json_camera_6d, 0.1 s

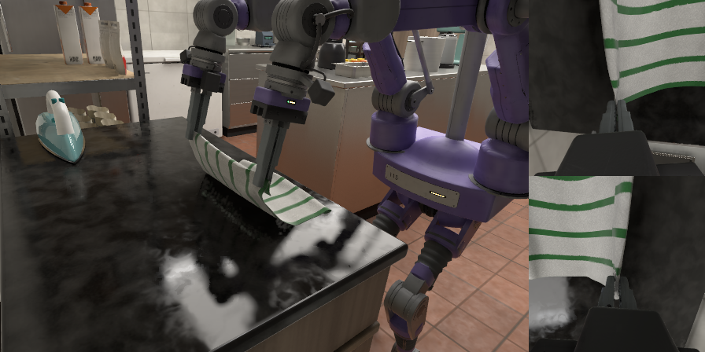R -152 -90 721, -24 93 27, -78 -1 -63, 6. L -3 5 535, -24 93 28, 78 1 63, 3. Camera 1140, 4 -91 -42
{"right": {"position": [-0.152, -0.090, 0.721], "rotation": [0.583, 0.360, -0.728, -0.777, -0.014, -0.629], "gripper": 0.006}, "left": {"position": [-0.003, 0.005, 0.535], "rotation": [-0.581, -0.363, 0.729, 0.779, 0.012, 0.627], "gripper": 0.003}}

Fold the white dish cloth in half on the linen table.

{"right": {"position": [-0.151, -0.092, 0.721], "rotation": [0.583, 0.360, -0.728, -0.777, -0.013, -0.629], "gripper": 0.005}, "left": {"position": [-0.001, 0.003, 0.535], "rotation": [-0.580, -0.363, 0.729, 0.779, 0.012, 0.627], "gripper": 0.004}}
